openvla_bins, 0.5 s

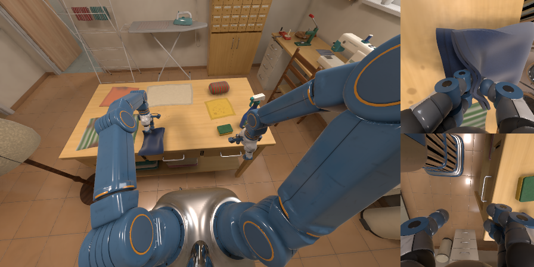R 204 69 630, 0 56 83, -8 -83 55, 56, tips 0 -40 116, 15 39 118, -15 39 118. L -324 -32 861, 2 76 65, 8 65 -76, 0, tips 0 22 115, 15 1 115, -16 1 115. Camera 1613, 0 -56 -83

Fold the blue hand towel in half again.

128 128 128 128 128 128 125 128 128 128 128 128 128 128 128 128 128 130 132 130 128 128 0 128 128 128 128 128 128 128 128 128
